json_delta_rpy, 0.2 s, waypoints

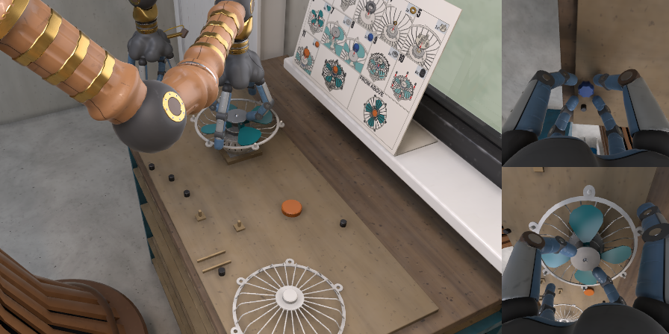R 630 38 118, -1 -1 -100, 72 -69 0, 49, tips 0 -34 164, 121 0 174, 0 34 164, -120 0 175. L 524 399 32, 0 0 -100, 78 -63 0, 49, tips 0 34 179, 34 0 179, 0 -34 179, -35 0 179. Base. Camera 230 -881 819, 33 68 -65, 90 -43 0

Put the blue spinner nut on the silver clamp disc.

{"right": {"position": {"x": -0.4, "y": 0.1, "z": -2.9}, "rotation": {"roll": 0.0, "pitch": 0.1, "yaw": 0.0}, "grip": 0.17, "thumb": {"thumb_x": 0.0, "thumb_y": 2.5, "thumb_z": -0.5}, "index": {"index_x": 0.7, "index_y": 0.0, "index_z": -0.1}, "middle": {"middle_x": 0.0, "middle_y": -4.2, "middle_z": -0.8}, "ring": {"ring_x": -0.1, "ring_y": 0.0, "ring_z": -0.1}}, "left": {"position": {"x": 0.4, "y": -0.2, "z": 0.1}, "thumb": {"thumb_x": 0.0, "thumb_y": -0.1, "thumb_z": 0.0}, "index": {"index_x": 0.4, "index_y": 0.0, "index_z": 0.1}, "middle": {"middle_x": 0.0, "middle_y": -0.4, "middle_z": 0.1}, "ring": {"ring_x": 0.3, "ring_y": 0.0, "ring_z": 0.2}}}
